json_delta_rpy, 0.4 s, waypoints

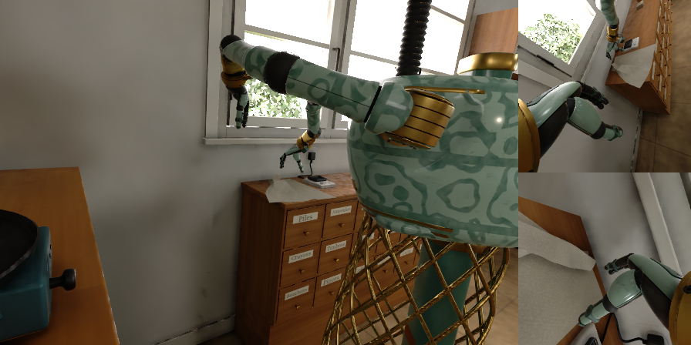R 321 -574 833, -8 -24 -97, 92 -38 1, 81, tips 13 -11 103, 18 89 104, 4 90 105. L 432 -104 1035, 0 1 -100, -9 100 1, 46, tips 13 -9 105, 17 -69 105, 3 -69 105. Camera 217 682 1088, 19 -96 -22, -98 -21 7

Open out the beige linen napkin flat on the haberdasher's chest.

{"right": {"position": {"x": 37.4, "y": 21.2, "z": -2.2}, "rotation": {"roll": -12.4, "pitch": 5.4, "yaw": 21.3}, "thumb": {"thumb_x": 0.0, "thumb_y": 0.3, "thumb_z": 0.1}, "index": {"index_x": 0.4, "index_y": -0.2, "index_z": 0.4}, "middle": {"middle_x": 0.1, "middle_y": 0.1, "middle_z": -0.1}}, "left": {"position": {"x": -0.1, "y": 0.6, "z": 0.1}, "rotation": {"roll": -0.1, "pitch": 0.0, "yaw": 0.0}, "grip": 0.57, "thumb": {"thumb_x": 0.1, "thumb_y": -0.1, "thumb_z": 0.0}, "index": {"index_x": 0.0, "index_y": 0.2, "index_z": 0.0}, "middle": {"middle_x": 0.0, "middle_y": -0.9, "middle_z": 0.5}}}
